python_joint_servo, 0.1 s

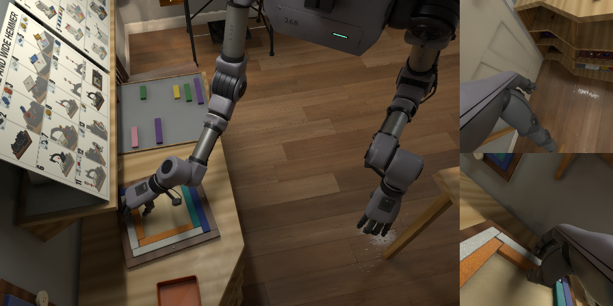R joints 9 0 57 -62 -37 83, 538 -347 847, 21 -19 -96, 72 -63 28, 32, tips 15 23 124, 23 71 126, 5 70 125, -11 40 66, -27 38 59. L joints -32 9 126 6 -80 6, 224 299 916, -38 0 -92, -92 -1 38, 96, tips 15 12 123, 26 -105 124, 5 -106 125, -16 -106 122, -40 -102 103. Torso joints 705. Base. Camera 809 162 1881, -49 -28 -82, -47 88 -3
right.servo_j([0.150, 0.003, 0.986, -1.075, -0.651, 1.456])
right.gripper.move(0.032)
right.move_thumb(0.015, 0.023, 0.124)
right.move_index(0.023, 0.071, 0.126)
right.move_middle(0.005, 0.070, 0.125)
right.move_ring(-0.011, 0.040, 0.066)
right.move_little(-0.027, 0.038, 0.059)
left.servo_j([-0.553, 0.153, 2.201, 0.104, -1.392, 0.102])
left.gripper.move(0.096)
left.move_thumb(0.015, 0.012, 0.123)
left.move_index(0.026, -0.105, 0.124)
left.move_middle(0.005, -0.106, 0.125)
left.move_ring(-0.016, -0.106, 0.122)
left.move_little(-0.040, -0.102, 0.103)
torso.move(0.705)
base.move(0.000, 0.000, 0.000)

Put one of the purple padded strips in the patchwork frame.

right.servo_j([0.122, 0.009, 1.042, -1.029, -0.635, 1.387])
left.servo_j([-0.555, 0.152, 2.201, 0.103, -1.392, 0.101])
